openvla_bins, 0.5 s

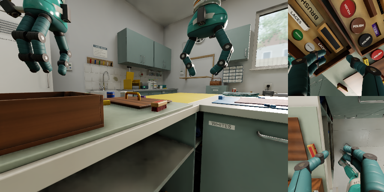R 158 -70 293, 0 100 9, 74 6 -67, 37, tips 0 -28 146, 12 26 146, -12 26 146. L -210 -67 252, -1 100 10, -11 -10 99, 52, tips 0 35 146, 12 -34 147, -12 -34 147. Base. Camera 942, 0 -100 -9

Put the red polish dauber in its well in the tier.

128 128 128 128 128 128 74 128 128 128 128 128 128 128 128 128 134 128 119 126 136 127 104 128 128 128 128 128 128 128 128 128 128 128 128
